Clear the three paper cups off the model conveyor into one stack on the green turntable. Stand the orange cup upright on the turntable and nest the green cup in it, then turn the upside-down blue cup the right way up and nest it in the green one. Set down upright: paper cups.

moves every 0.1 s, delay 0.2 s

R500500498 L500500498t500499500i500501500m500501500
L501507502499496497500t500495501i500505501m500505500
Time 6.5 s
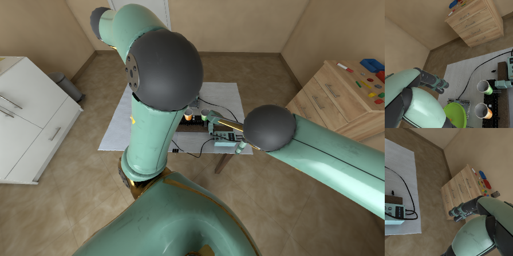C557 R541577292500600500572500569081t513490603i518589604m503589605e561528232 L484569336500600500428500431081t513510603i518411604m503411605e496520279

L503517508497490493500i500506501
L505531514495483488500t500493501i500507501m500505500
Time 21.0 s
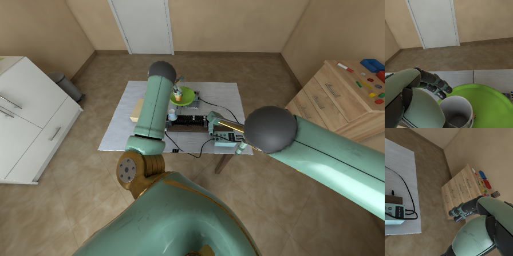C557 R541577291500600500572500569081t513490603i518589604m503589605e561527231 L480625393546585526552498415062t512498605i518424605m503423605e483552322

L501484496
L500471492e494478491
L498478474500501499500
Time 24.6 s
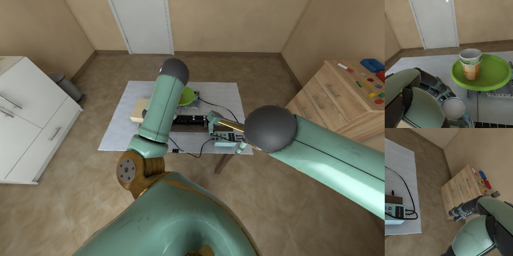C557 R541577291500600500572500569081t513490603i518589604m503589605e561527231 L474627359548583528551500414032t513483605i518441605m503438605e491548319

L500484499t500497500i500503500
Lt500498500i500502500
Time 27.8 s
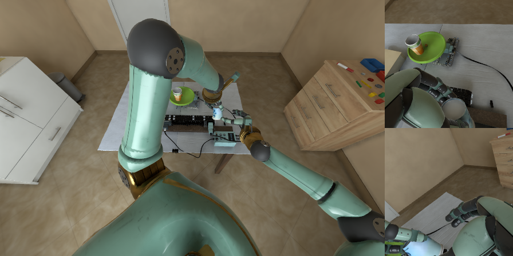C557 R540602331435538566575521563061t513502605i518576606m503577605e580571243 L528604343554584497558460429032t513484605i518441606m503439605e490523294

hold
R493505504501500499500
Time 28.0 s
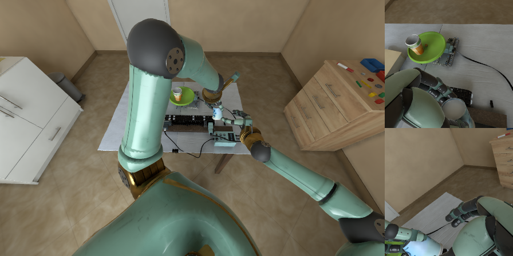C557 R540602331435538566575521563061t513502605i518576606m503577605e580571242 L528604343554584497558460429032t513484605i518441606m503439606e490523294

R487511510503500499500
R484512514e483519515
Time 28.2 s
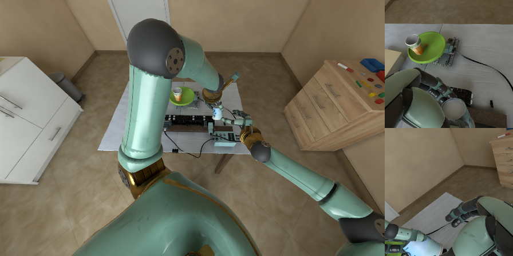C557 R540602331435538566575521563061t513502605i518576606m503577605e580571242 L528604343554584497558460429032t513484605i518441606m503439606e490523294

R484510515e481515515
R486508512
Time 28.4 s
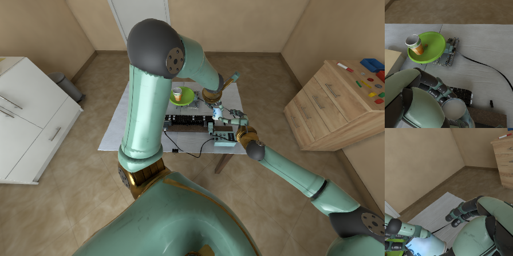C557 R537605334435537566575519563061t513502605i518576606m503577605e577574245 L528604343554584497558460429032t513484605i518441606m503439606e490523294

R490505508t500502500i500498500m500496500
R494503504t500510500i500490500m500488500
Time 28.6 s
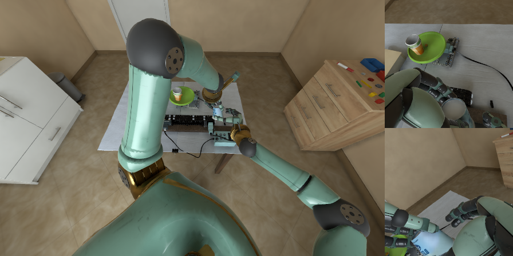C557 R533607337435537566575519563061t513502605i518576606m503577605e573577248 L528604343554584497558460429032t513484605i518441606m503439605e490523294

R497501500m500488500
R499500499t500509500i500491500m500495500
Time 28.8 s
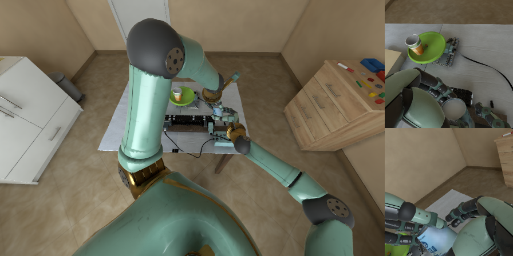C557 R531608340435537566575519563061t513503605i518576606m503576605e570578250 L529604343554584497558460429032t513484605i518441606m503439606e490523294

Rt500502500m500497500 Lt500499500
Rt500503500 L500499499
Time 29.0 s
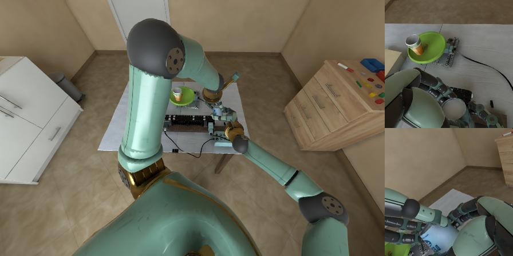C557 R530609340435537566575519563046t513510605i518568606m503567605e570579250 L529604343554584497558460429032t513484605i518441606m503439605e490523294

Rt500505499i500495499m500497499 L500497500t500501500i500499500m500499500
Rt501519496i500487497m500493498 L499494501t500502500i500497500m500497500
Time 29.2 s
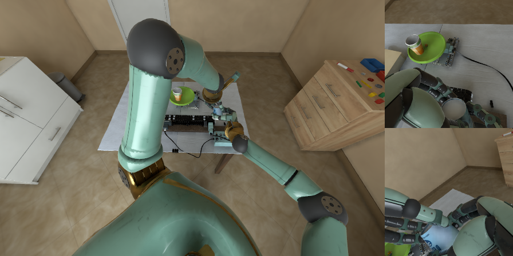C557 R530609340435536566575519563041t513512605i518565606m503566605e569579251 L529604343554584497558460429032t513484605i518441606m503439606e490523294

Rt502526493i499483495m500491497 L499490503t500504500i500496500m500496500
Rt501519495i499488497m500493498 L498483506t500505500i500495500m500495500
